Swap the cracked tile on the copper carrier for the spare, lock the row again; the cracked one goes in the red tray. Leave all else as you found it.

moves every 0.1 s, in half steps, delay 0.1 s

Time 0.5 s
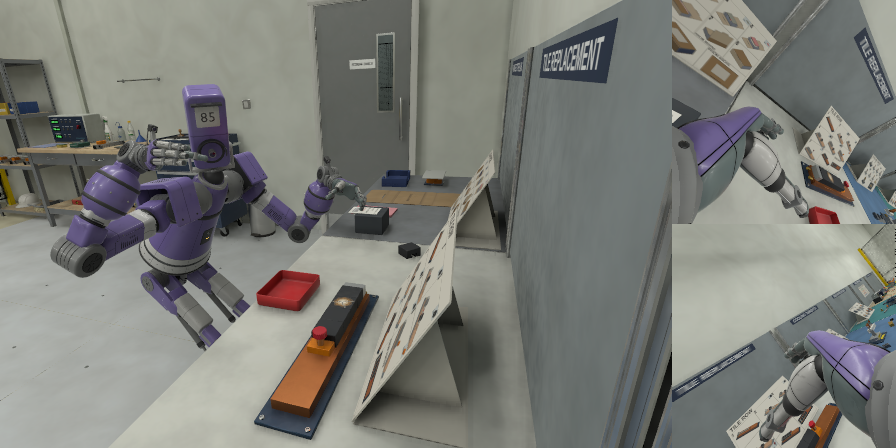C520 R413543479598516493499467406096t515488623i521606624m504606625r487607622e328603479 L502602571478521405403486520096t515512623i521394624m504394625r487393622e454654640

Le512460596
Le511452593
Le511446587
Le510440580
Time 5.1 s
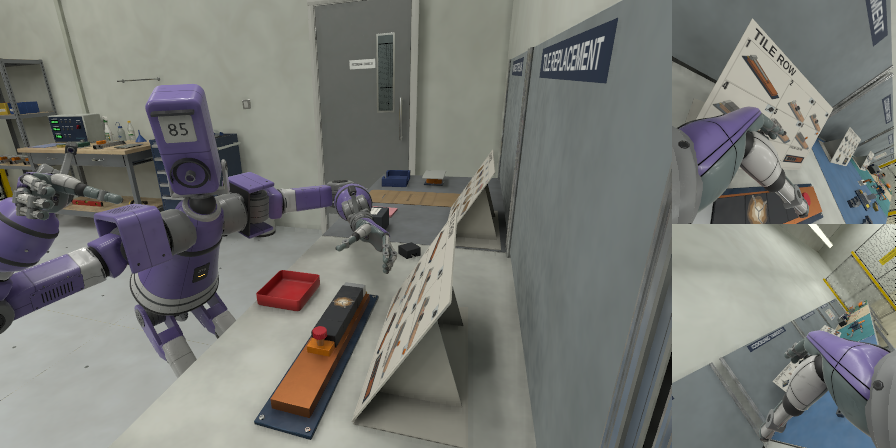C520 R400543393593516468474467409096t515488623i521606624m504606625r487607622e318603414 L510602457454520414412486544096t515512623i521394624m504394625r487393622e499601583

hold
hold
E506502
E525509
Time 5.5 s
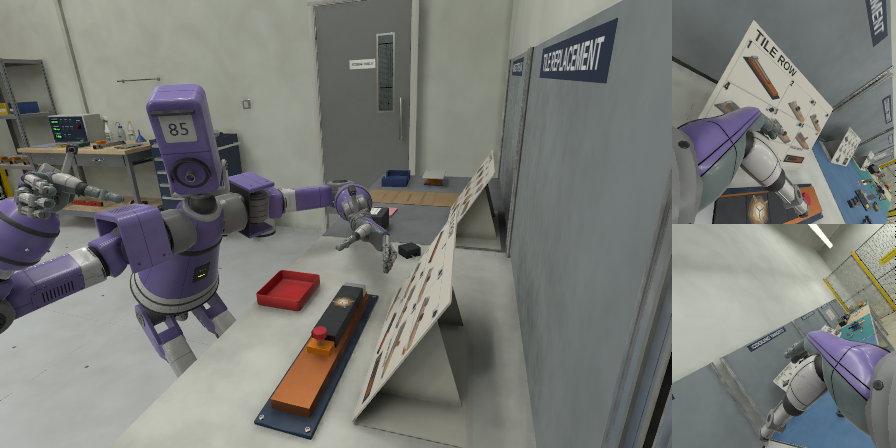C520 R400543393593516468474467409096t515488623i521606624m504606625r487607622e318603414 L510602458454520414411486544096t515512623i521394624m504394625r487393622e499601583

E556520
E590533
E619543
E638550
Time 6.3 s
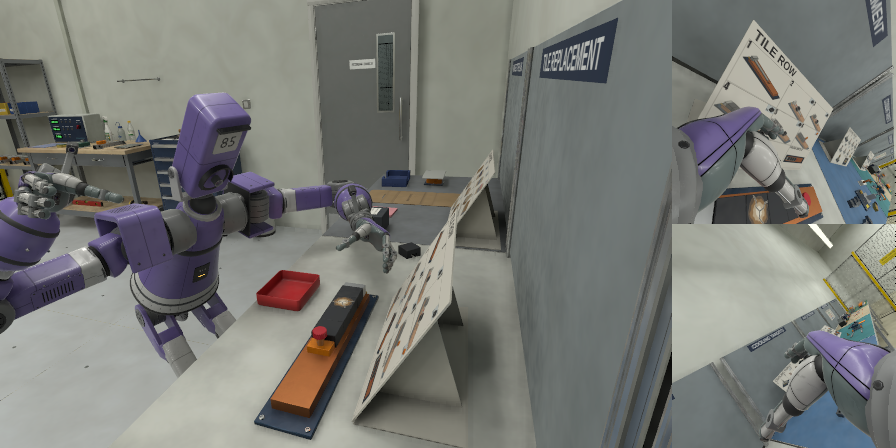C520 R400543393593516468474467409096t515488623i521606624m504606625r487607622e318603414 L510602458454520414411486544096t515512623i521394624m504394625r487393622e499601583

E559521
hold
hold
hold
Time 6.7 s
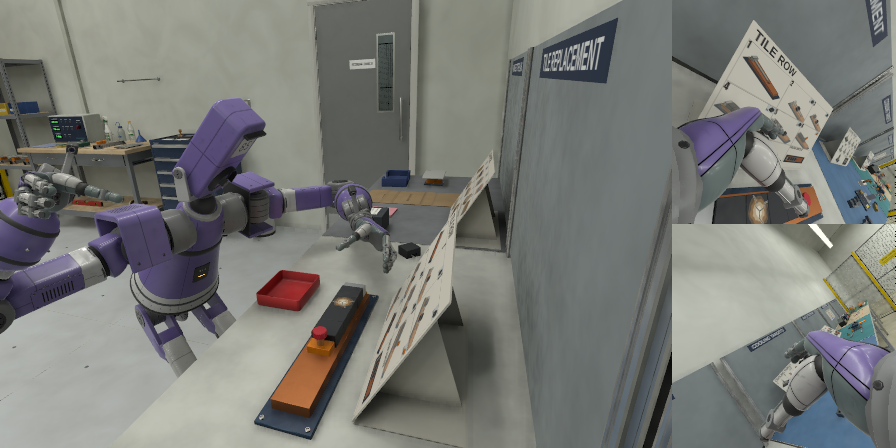C520 R400543393593516468474467409096t515488623i521606624m504606625r487607622e318603414 L510602458454520414411486544096t515512623i521394624m504394625r487393622e499601583

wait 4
Rr500499500
Ri501500500m501500500r500482501
Ri502500500r501452490
Ri502500500m502500500r502439461
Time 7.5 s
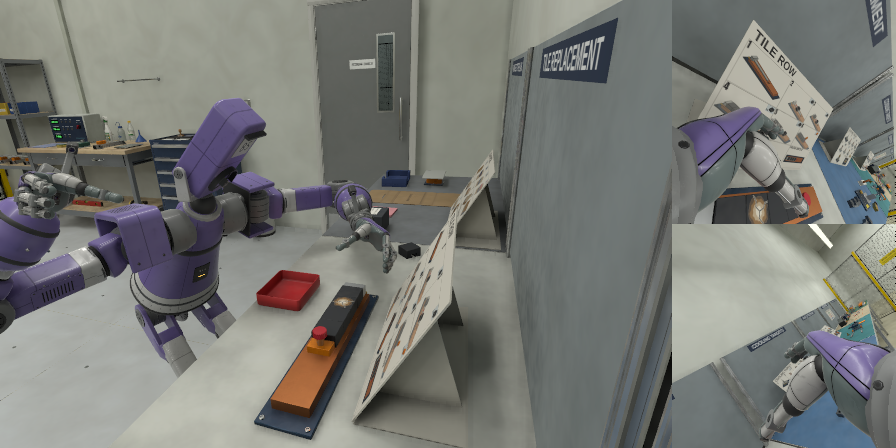C520 R400543393593516468474467409096t515488623i522605624m505606625r488593623e318603414 L510602458454520414411486544096t515512623i521394624m504394625r487393622e499601583

Rr502459450
Rr502485464
Rr501498482
Rr500500492
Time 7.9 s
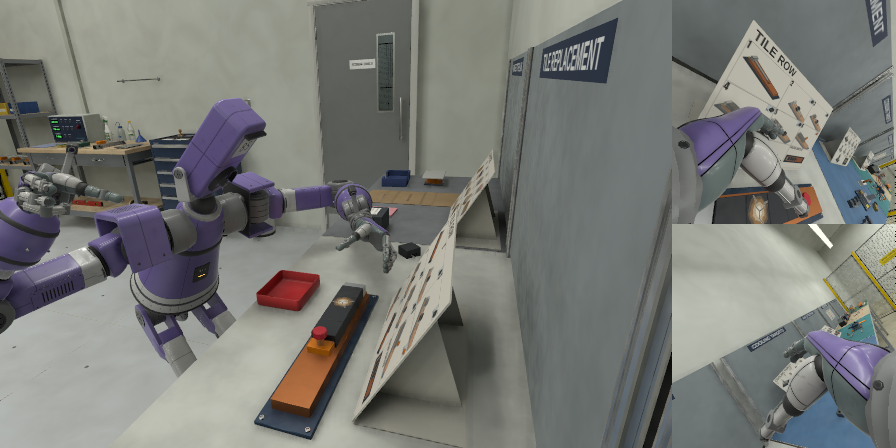C520 R400543393593516468474467409096t515488623i523606624m506606625r490540572e318603414 L510602458454520414411486544096t515512623i521394624m504394625r487393622e499601583

hold
Lr500501500
Li501500500m501500500r500518501
Li502500500r500547490
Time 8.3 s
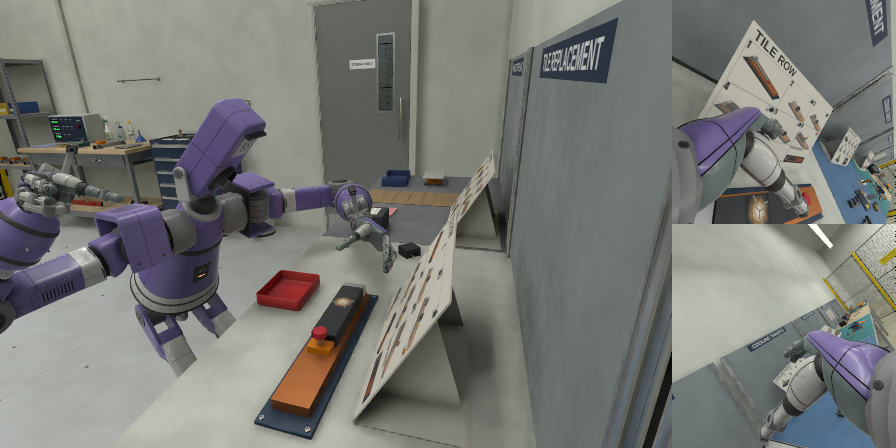C520 R400543393593516468474467409096t515488623i523606624m506606625r490540566e318603414 L510602458454520414411486544096t515512623i521394624m504394625r487395622e499601583

Li502500500m502500500r502561461
Lr503541450
Lr502515459
hold
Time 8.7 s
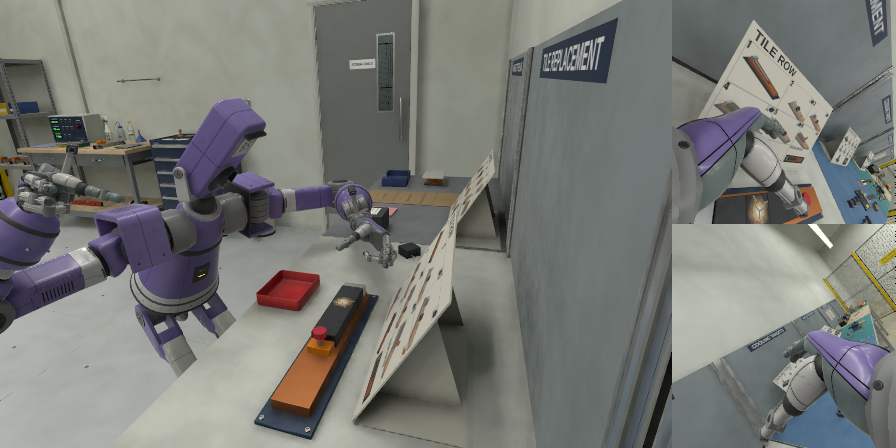C520 R400543393593516468474467409096t515488623i523606624m506606625r490540566e318603414 L510602458454520414411486544096t515512623i523395624m506394625r490459577e499601583

hold
hold
Re507502496
Re513510489
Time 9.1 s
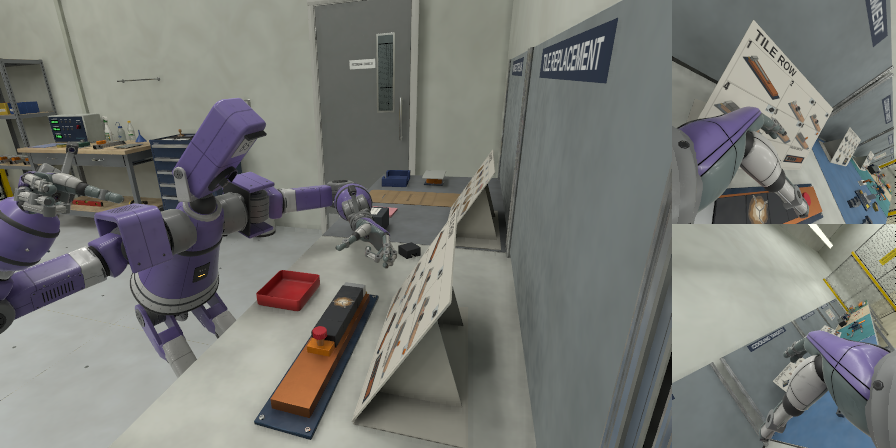C520 R400543393593516468474467409096t515488623i523606624m506606625r490540566e318603414 L510602458454520414411486544096t515512623i523394624m506394625r490460566e499601583

Re517510488
Re523508486
Re528512483
Re532514481
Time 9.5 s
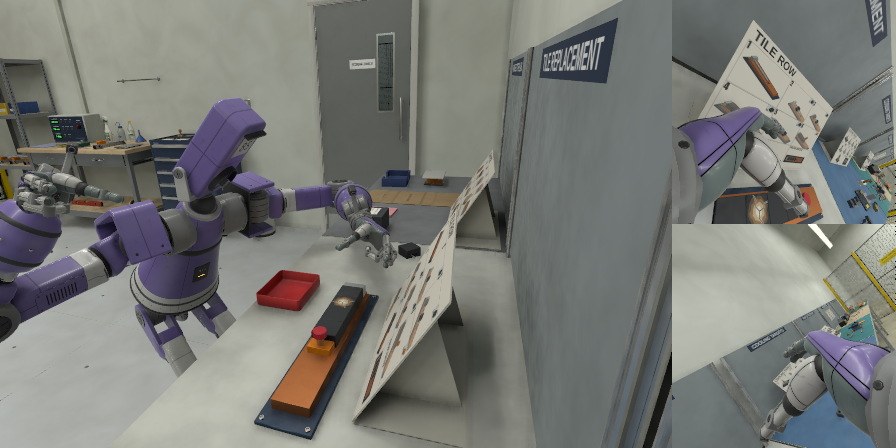C520 R400543393593516468474467409096t515488623i523606624m506606625r490540566e322605412 L510602458454520414411486544096t515512623i523394624m506394625r490460566e499601583

Re538514479
Re545516477
Re553514476
Re563518473
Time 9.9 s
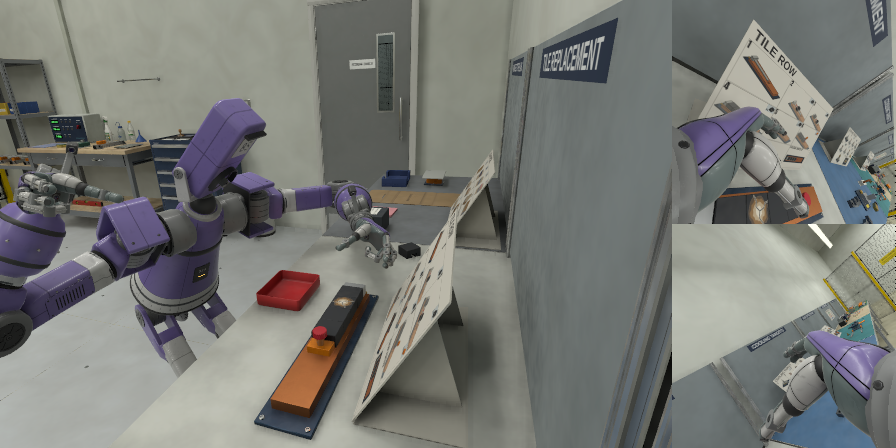C520 R400543393593516468474467409096t515488623i523606624m506606625r490540566e330608407 L510602458454520414411486544096t515512623i523394624m506394625r490460566e499601583

Re574516474
Re579512477
Re584508479
R503500501e587504483
